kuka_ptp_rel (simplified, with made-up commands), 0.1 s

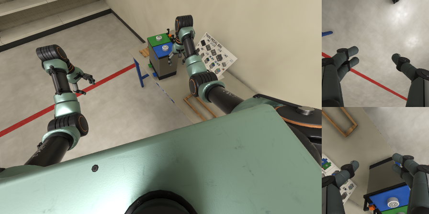R joints 48 5 60 4 -108 -78, 643 -282 380, 1 0 -100, 26 97 0, 64, tips 0 -41 145, 12 40 147, -12 40 147. L joints 41 10 71 8 -112 -38, 608 312 368, 0 0 -100, -82 57 0, 64, tips 0 41 145, 12 -40 147, -12 -40 147. Torso joints 943. Base. Camera 114 -16 921, 40 -11 -91, -27 -96 0

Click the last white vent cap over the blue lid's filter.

END
